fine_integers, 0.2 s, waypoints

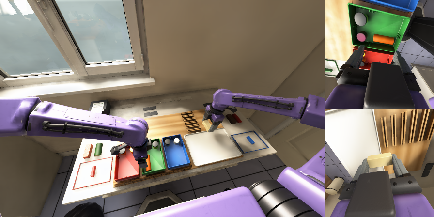R 433 -355 105, 0 1 -100, 100 0 0, 67. L 332 34 119, 0 1 -100, -100 0 0, 86. Base. Camera 128 -17 636, 67 -14 -73, -21 -98 0
43295,-35452,10503,-22137,-22161,-138,6732,33178,3385,11858,-22197,22114,46,8623,0,0,0

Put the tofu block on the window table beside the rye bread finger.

46216,-44446,9782,-22228,-22214,-18,6220,32630,2161,11548,-22225,22146,17,8623,0,2,1
